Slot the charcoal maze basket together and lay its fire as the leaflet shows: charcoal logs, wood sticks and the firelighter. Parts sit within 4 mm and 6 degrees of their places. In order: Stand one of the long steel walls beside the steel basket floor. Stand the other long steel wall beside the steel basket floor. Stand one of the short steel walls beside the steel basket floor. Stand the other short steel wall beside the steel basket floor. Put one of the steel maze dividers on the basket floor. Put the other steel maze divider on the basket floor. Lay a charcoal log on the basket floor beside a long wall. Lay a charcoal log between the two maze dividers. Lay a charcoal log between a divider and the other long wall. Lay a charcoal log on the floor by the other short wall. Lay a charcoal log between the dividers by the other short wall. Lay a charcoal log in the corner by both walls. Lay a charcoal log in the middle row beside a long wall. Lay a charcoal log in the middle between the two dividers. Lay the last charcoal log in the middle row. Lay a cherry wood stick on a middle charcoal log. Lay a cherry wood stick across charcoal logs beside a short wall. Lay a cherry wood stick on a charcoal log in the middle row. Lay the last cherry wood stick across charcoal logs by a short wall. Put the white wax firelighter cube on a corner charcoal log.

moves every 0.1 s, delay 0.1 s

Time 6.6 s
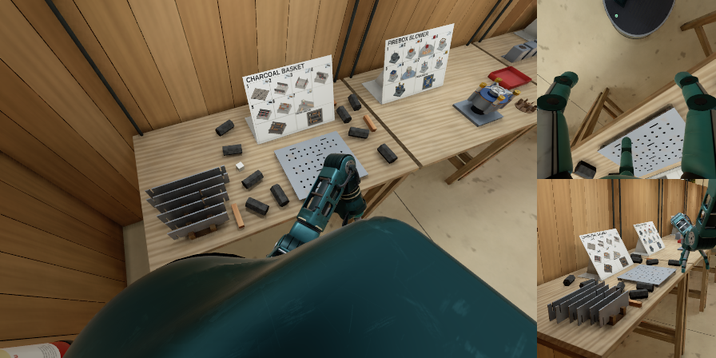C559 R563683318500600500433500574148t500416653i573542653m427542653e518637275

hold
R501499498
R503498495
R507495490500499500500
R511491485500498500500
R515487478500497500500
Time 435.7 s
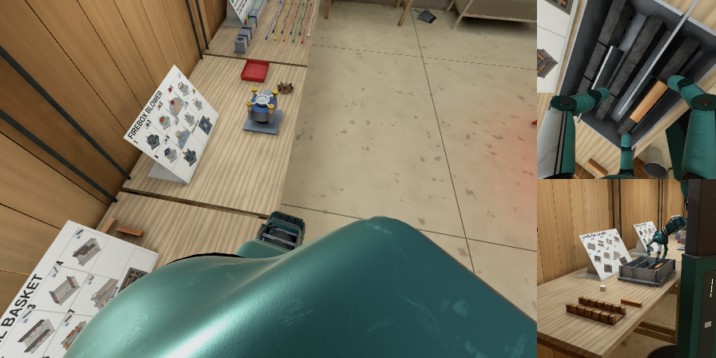C559 R457681232470595505593530481104t500465653i564537652m437537652e513630288

Rt500519495
Rt500524488
Rt500525487
Rt500518490
Rt500514492
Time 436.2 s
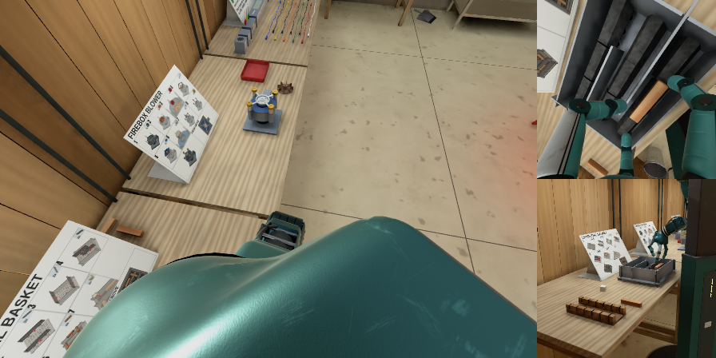C559 R457681232470595505593531481083t500497641i564537652m437537652e513630288

Rt500513493
Rt500512493
Rt500512493
Rt500511492
Rt500510493
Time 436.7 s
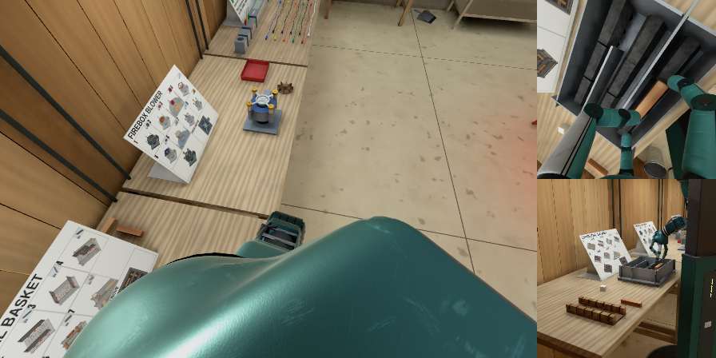C559 R457681232470595505593531481092t500517629i564537652m437537652e513630288

hold
R498500501500501500500t500504497
R495500503500503500500t500502495
R491500506500505499500t500500497
R488499508500508499500t500499499
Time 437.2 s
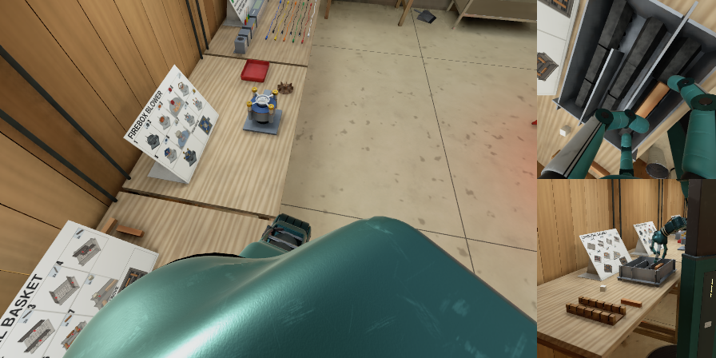C559 R455681233471595507593530477097t500524622i564537652m437537652e520631283

R483498510499511499500t500499499
R478498513499514499500t500499498
R475498516500515499500
R474498516500516499500t500500497
R474497517500516499500t500501496
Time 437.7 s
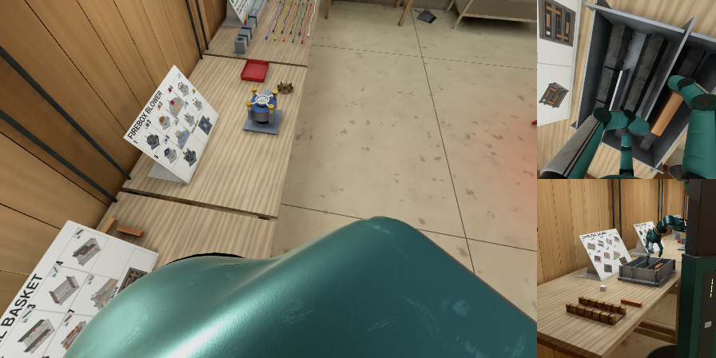C559 R444680241475596512585527455096t500523619i564537652m437537652e529638259

R475497518500516499500t500501496
R477497521499516499500t500501497
R478496523499515498500
R480494528498515498500
R481491533497514498500t500500501
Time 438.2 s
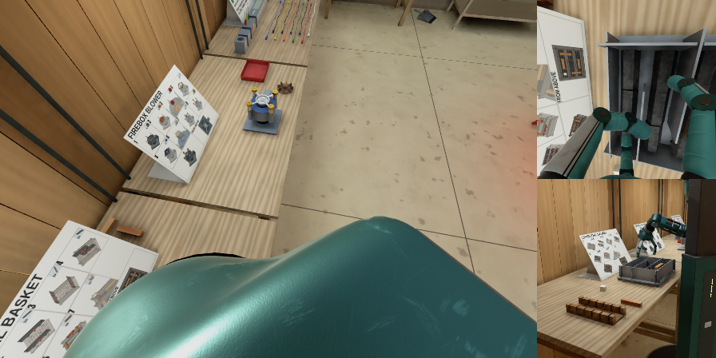C559 R432678252482597516570524432097t500524615i564537652m437537652e517645243

R483490540496514497500
R485488544495514497500
R486488545495513498500t500500497
R486488545495513498500t500499497
R486488545495513497500
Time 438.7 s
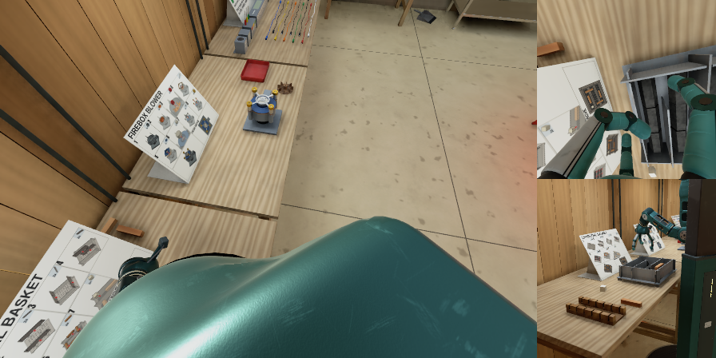C559 R425673275490599509552513416097t500524614i564537652m437537652e497648239

R486488545495514497500t500500499
R486488545495514497500
R486488545495513497500
R486488545496513497500
R487488544495513497500t500500501
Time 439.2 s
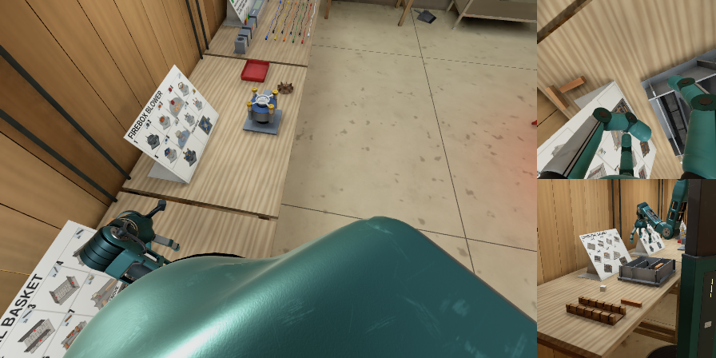C559 R418667298497600501531502405097t500524612i564537652m437537652e474644252

R487488544495514497500
R485487543495513497500t500500501
R482486539495513498500t500500501
R478484533495512499500t500500502
R472482524495512499500t500500502
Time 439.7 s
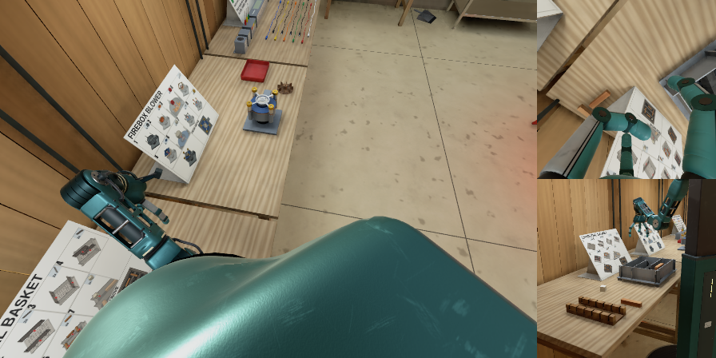C559 R409660319500600490507490401097t500524615i564537652m437537652e456631270

R466479517495511500500
R461477511495511500500t500500497
R459477508494511501500t500500497
R460478506494510501500
R462479505495509501500
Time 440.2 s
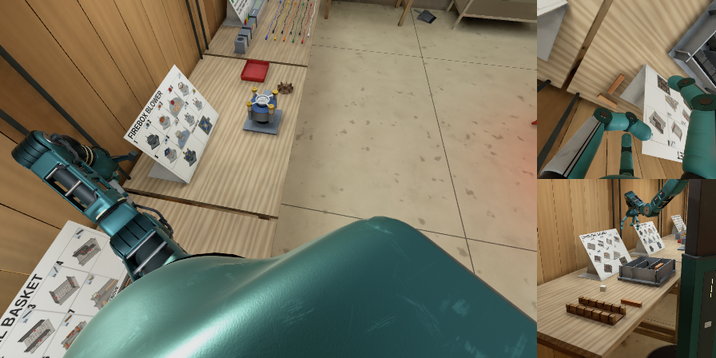C559 R390649325498598480487479403097t500524613i564537652m437537652e439610282

R468481505496508501500
R475485504497507501500
R483490502498504500500
R489493501499502500500t500500501
R495497500499501501500
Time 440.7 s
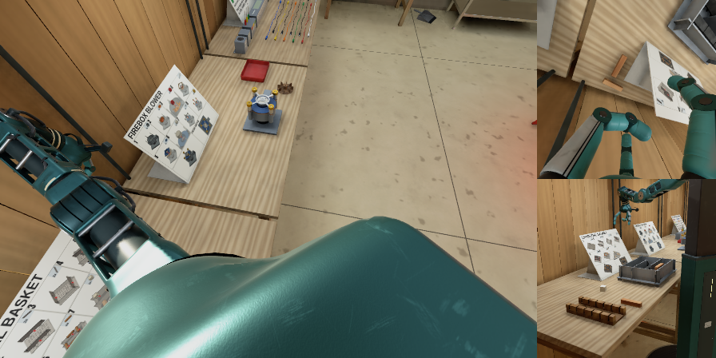C559 R377641327495597475478474406097t500524613i564537652m437537652e430589286

Rt500500501
Rt500500501
Rt500500502
Rt500500502
R500502500
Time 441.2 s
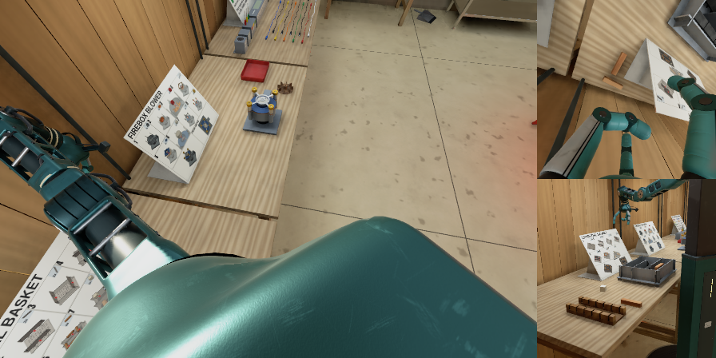C559 R377641327494596474478474406097t500524616i564537652m437537652e430589286

R500507500t500500497e499506500
R500513500t500499497e499512500
R500518500e499517500
R500521501t500500499e500519500
R500524500e500521500
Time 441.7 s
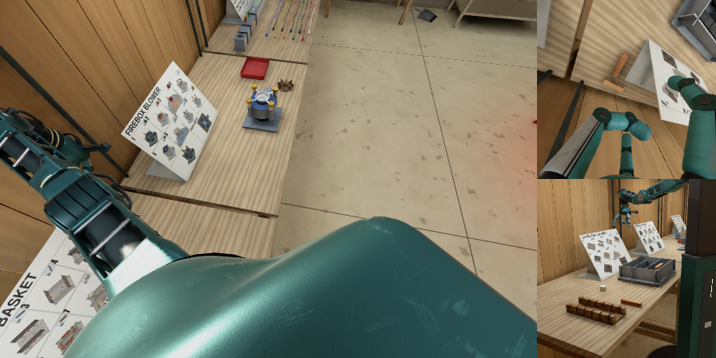C559 R377642327494596474478474406097t500523613i564537652m437537652e430589286

R500522500e500520500
R500520500e499519500
R500518500t500500501e499519500
R500519500e500520500
R500519500t500500501e499520500
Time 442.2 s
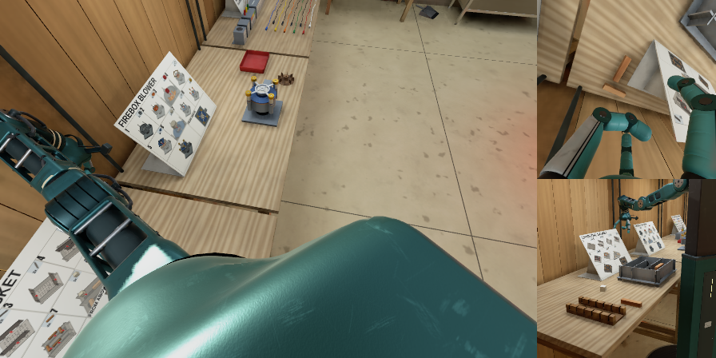C559 R377643327494596474478474406097t500524613i564537652m437537652e430590287

R500521500t500500501e500520500
R500520500t500500502e500519500
R500518500t500500502e499518500
R500517500e499519500
R500520500t500500498e500521500
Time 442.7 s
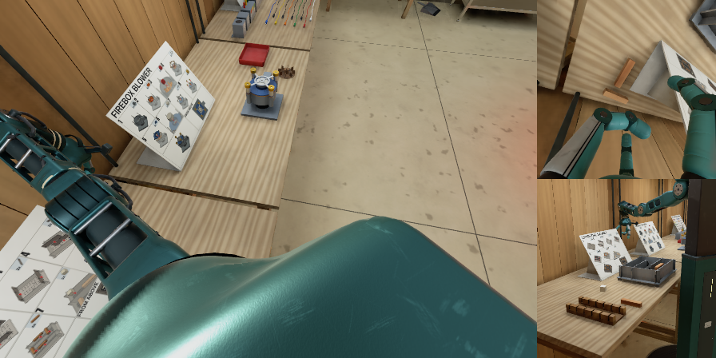C559 R377643327494596474478474406097t500524616i564537652m437537652e430590287

R500520500e500521500
R500521500t500500497e500520500
R500520500e500520500
R501519500e500520500
R501518500e500519500
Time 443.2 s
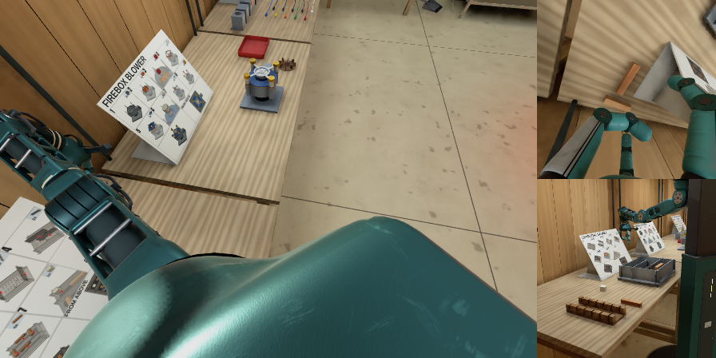C559 R377643327494596474478474406097t500524612i564537652m437537652e430590286

R500517500t500500501e499517500
R500519500e499518500
R500518500t500500501e499519500
R500519500t500500501e499519500
R500518500t500500502e499519500
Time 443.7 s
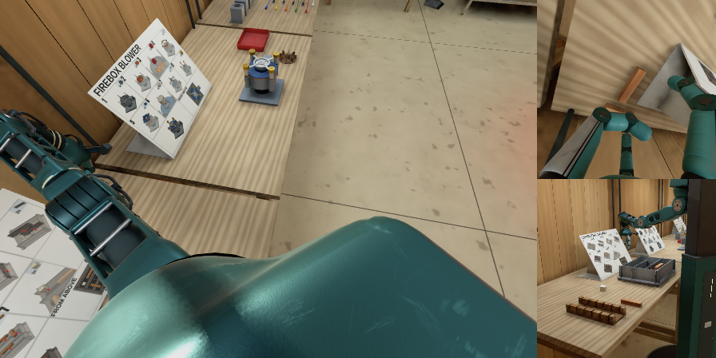C559 R377643327494596474478474406097t500524613i564537652m437537652e430590286

R500519500t500500502e499519500
R500518500t500500502e499519500
R500516500e499518500
R500511500t500500497e499515500
Rt500499497
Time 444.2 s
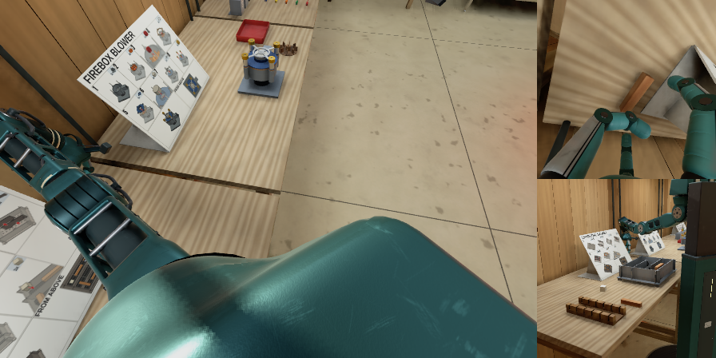C559 R377642327494596474478474406097t500524615i564537652m437537652e430589287

hold
hold
hold
hold
hold
R500504500t500501500e499504500
